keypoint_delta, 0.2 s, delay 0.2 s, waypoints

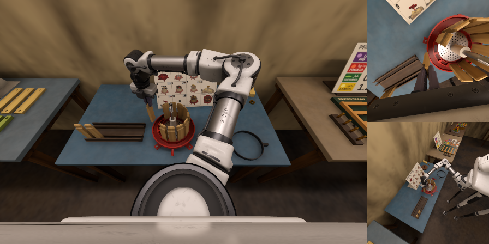R -176 479 457, 0 100 0, 95 0 -33, 7. Base. Head 0 54. Camera 1465, 0 81 58, 100 0 0

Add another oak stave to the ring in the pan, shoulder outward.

R538501500508501500493501498 B500500500
